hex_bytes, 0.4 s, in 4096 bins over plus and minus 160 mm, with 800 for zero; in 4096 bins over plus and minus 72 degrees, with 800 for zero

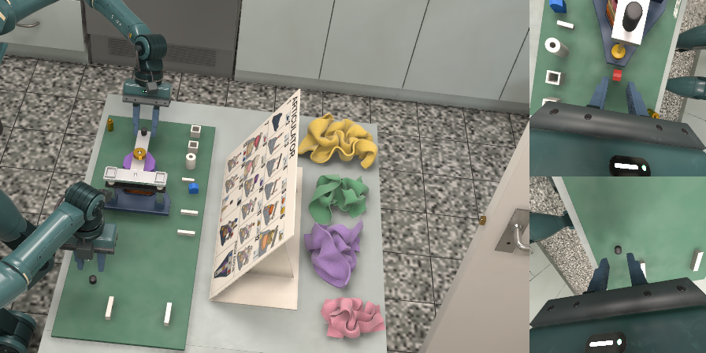R -219 1470 1022, 0 100 0, 100 0 -5, 32. L -145 1476 1429, -3 89 -45, -100 0 6, 32. Base. Camera 1543, 8 75 66, 99 -10 0

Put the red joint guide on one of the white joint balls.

800800800800800800B517FD80288A800800800B5C800800800
